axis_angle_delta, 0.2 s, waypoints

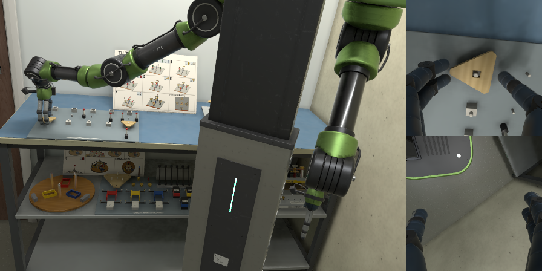R 128 -219 758, 21 0 -98, 98 0 21, 126, tips 0 -75 146, 12 74 147, -12 74 147. L 78 894 885, 0 -1 -100, 86 50 0, 65, tips 0 41 145, 12 -41 147, -12 -40 147. Base. Camera -975 -148 1509, 86 28 -42, 36 -93 12

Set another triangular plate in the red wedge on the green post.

right position: 0.0 -0.1 0.0; rotation: -0.16 -0.96 0.22 0.6; index: 0.0 0.0 0.0; middle: 0.0 0.0 0.0
left position: 0.1 0.0 -0.5; rotation: 0.98 -0.04 0.18 0.2; gripper: 6.4; thumb: 0.0 0.0 0.0; index: 0.0 0.0 0.0; middle: 0.0 0.0 0.0
base: 0.0 0.0 0.0
